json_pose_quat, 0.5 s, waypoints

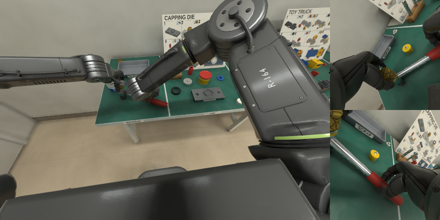R 496 18 36, 0 0 -100, 92 -40 0, 19, tips 13 22 104, 20 53 105, 5 53 105, -9 36 47, -18 35 43. L 547 155 98, 7 13 -99, -96 27 -4, 27, tips 12 -12 105, 12 -67 106, 5 -36 62, -8 -34 54, -18 -32 48. Base. Camera 123 -8 491, 54 -7 -84, -13 -99 0
{"right": {"position": [0.496, 0.018, 0.036], "rotation": [0.000, 0.835, 0.550, 0.001], "gripper": 0.019, "thumb": [0.013, 0.022, 0.104], "index": [0.020, 0.053, 0.105], "middle": [0.005, 0.053, 0.105], "ring": [-0.009, 0.036, 0.047], "little": [-0.018, 0.035, 0.043]}, "left": {"position": [0.547, 0.155, 0.098], "rotation": [0.070, -0.604, 0.794, 0.030], "gripper": 0.027, "thumb": [0.012, -0.012, 0.105], "index": [0.012, -0.067, 0.106], "middle": [0.005, -0.036, 0.062], "ring": [-0.008, -0.034, 0.054], "little": [-0.018, -0.032, 0.048]}, "base": [0.000, 0.000, 0.000]}

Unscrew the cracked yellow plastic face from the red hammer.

{"right": {"position": [0.496, 0.018, 0.033], "rotation": [0.000, 0.835, 0.550, 0.000], "gripper": 0.004, "thumb": [0.015, 0.039, 0.099], "index": [0.019, 0.044, 0.102], "middle": [0.005, 0.048, 0.102], "little": [-0.017, 0.034, 0.043]}, "left": {"position": [0.547, 0.156, 0.098], "rotation": [0.052, -0.233, 0.969, 0.059], "thumb": [0.013, -0.012, 0.105], "ring": [-0.008, -0.034, 0.055], "little": [-0.018, -0.032, 0.050]}}
